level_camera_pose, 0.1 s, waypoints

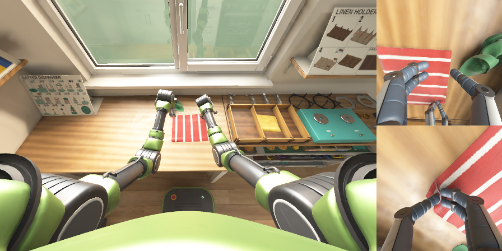R 133 802 578, -1 100 -2, -61 -3 -79, 1, tips 0 -8 141, 12 11 144, -12 9 144. L -105 725 564, 8 100 -1, 0 1 100, 42, tips 0 30 146, 12 -29 147, -12 -29 147. Base. Head 0 58. Camera 1597, 0 85 53, 100 0 0
R533700394499600498439497421001t500500500i500500500m500500500 L474681391508600499500501600042t500500500i500500500m500500500 B500500500 E500500

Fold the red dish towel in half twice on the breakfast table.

R533700394498600498439497421007t500495504i500502502m500503502 L474682391t500501500i500500501 E501500
